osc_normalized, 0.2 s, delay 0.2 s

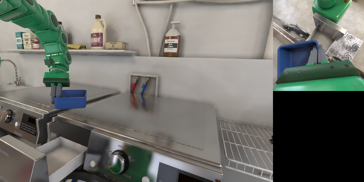R 455 226 1091, -42 -41 -81, -70 71 1, 6. Camera 99 -320 1263, 88 43 -20, 45 -89 4

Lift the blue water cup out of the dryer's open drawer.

[0.212, -0.006, 0.007, -0.003, 0.000, 0.348, 1.00]
